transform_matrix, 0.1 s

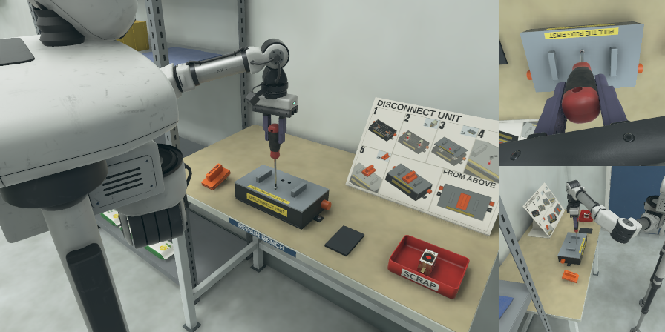R 656 190 235, 1 -1 -100, -43 91 -1, 31. Base. Camera 100 -541 649, 47 74 -48, 83 -55 -3
matrix: -0.905 -0.425 0.011 0.656 -0.425 0.905 -0.005 0.190 -0.008 -0.010 -1.000 0.235; gripper: 0.031
base: 0.000 0.000 0.000

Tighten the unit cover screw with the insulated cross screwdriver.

matrix: -0.998 0.067 0.007 0.657 0.067 0.998 -0.001 0.192 -0.007 -0.001 -1.000 0.230; gripper: 0.022
